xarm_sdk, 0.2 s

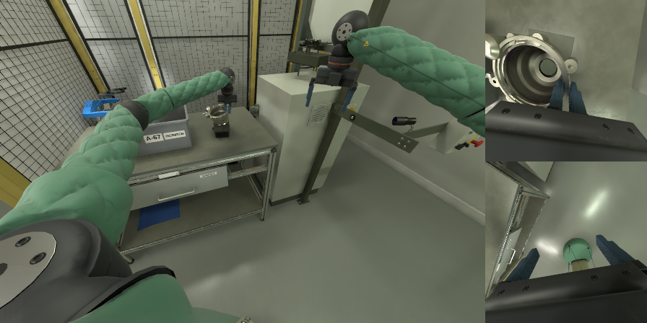R 793 31 339, 0 0 -100, 0 -100 0, 110. L 977 555 153, 17 13 -98, 50 -86 -3, 11. Camera 145 44 561, 69 34 -64, 44 -90 0
right.set_servo_cartesian([793.3, 30.9, 338.9, 179.8, 0.1, 0.0])
right.set_gripper_position(850)
left.set_servo_cartesian([976.6, 555.3, 152.8, -178.4, -12.5, 29.9])
left.set_gripper_position(89)

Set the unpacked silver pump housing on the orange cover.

right.set_servo_cartesian([793.3, 30.7, 338.7, 179.8, 0.1, 0.1])
left.set_servo_cartesian([979.4, 550.9, 152.7, -175.4, -12.7, 29.2])
left.set_gripper_position(0)
